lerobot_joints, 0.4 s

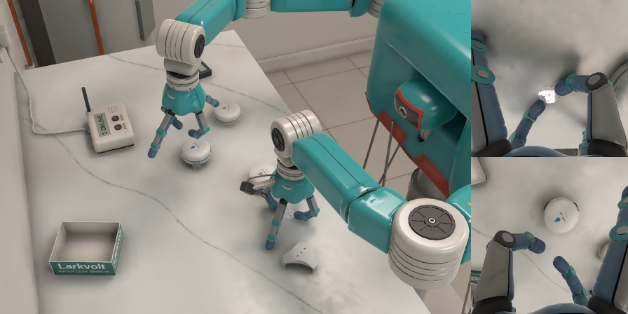R joints 90 35 -66 67 88 -99 -73, 563 -150 103, 2 -4 -100, -54 84 -5, 19, tips 0 -16 111, 96 0 109, 0 16 111, -96 0 109. L joints 84 30 -76 98 -93 87 36, 414 43 0, -1 0 -100, 67 -74 -1, 22, tips 0 18 111, 92 0 112, 0 -17 110, -90 0 113. Torso joints 429. Camera 741 640 811, -24 -67 -70, -94 34 0
{"right_j1.pos": 89.7, "right_j2.pos": 35.2, "right_j3.pos": -65.9, "right_j4.pos": 67.1, "right_j5.pos": 87.8, "right_j6.pos": -98.9, "right_j7.pos": -72.8, "right_grip.pos": 15, "right_thumb_x.pos": 0.0, "right_thumb_y.pos": -16.1, "right_thumb_z.pos": 111.2, "right_index_x.pos": 95.8, "right_index_y.pos": 0.0, "right_index_z.pos": 108.7, "right_middle_x.pos": 0.0, "right_middle_y.pos": 16.1, "right_middle_z.pos": 111.1, "right_ring_x.pos": -95.8, "right_ring_y.pos": 0.0, "right_ring_z.pos": 108.7, "left_j1.pos": 84.2, "left_j2.pos": 30.2, "left_j3.pos": -75.7, "left_j4.pos": 97.8, "left_j5.pos": -93.3, "left_j6.pos": 86.6, "left_j7.pos": 36.3, "left_grip.pos": 17, "left_thumb_x.pos": 0.0, "left_thumb_y.pos": 18.0, "left_thumb_z.pos": 110.6, "left_index_x.pos": 92.1, "left_index_y.pos": 0.0, "left_index_z.pos": 112.1, "left_middle_x.pos": 0.0, "left_middle_y.pos": -16.9, "left_middle_z.pos": 110.4, "left_ring_x.pos": -90.4, "left_ring_y.pos": 0.0, "left_ring_z.pos": 113.4, "t1.pos": 429.2}

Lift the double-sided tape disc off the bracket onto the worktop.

{"right_j1.pos": 89.7, "right_j2.pos": 35.1, "right_j3.pos": -65.9, "right_j4.pos": 67.1, "right_j5.pos": 87.8, "right_j6.pos": -98.9, "right_j7.pos": -72.8, "right_grip.pos": 15, "right_thumb_x.pos": 0.0, "right_thumb_y.pos": -16.0, "right_thumb_z.pos": 111.3, "right_index_x.pos": 96.1, "right_index_y.pos": 0.0, "right_index_z.pos": 108.5, "right_middle_x.pos": 0.0, "right_middle_y.pos": 15.6, "right_middle_z.pos": 110.4, "right_ring_x.pos": -96.1, "right_ring_y.pos": 0.0, "right_ring_z.pos": 108.5, "left_j1.pos": 84.4, "left_j2.pos": 30.2, "left_j3.pos": -75.5, "left_j4.pos": 98.0, "left_j5.pos": -93.0, "left_j6.pos": 86.9, "left_j7.pos": 36.5, "left_grip.pos": 5, "left_thumb_x.pos": 0.0, "left_thumb_y.pos": 15.9, "left_thumb_z.pos": 109.5, "left_index_x.pos": 88.5, "left_index_y.pos": 0.0, "left_index_z.pos": 114.9, "left_middle_x.pos": 0.0, "left_middle_y.pos": -13.5, "left_middle_z.pos": 108.8, "left_ring_x.pos": -89.4, "left_ring_y.pos": 0.0, "left_ring_z.pos": 113.9, "t1.pos": 429.1}
